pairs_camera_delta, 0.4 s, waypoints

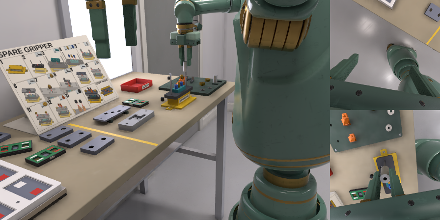R 84 -191 1232, 4 93 35, 86 14 -48, 19. L -80 -113 526, 4 93 35, 26 -35 90, 110. Base. Camera 400, -4 -93 -35

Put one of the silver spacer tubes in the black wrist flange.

R: position x=+3 y=+44 z=+18 rotation rx=+0.0 ry=+0.3 rz=+0.5 grip=-8 | L: position x=+0 y=+0 z=+0 | base forward=+0 left=+0 turn_left=+0.0
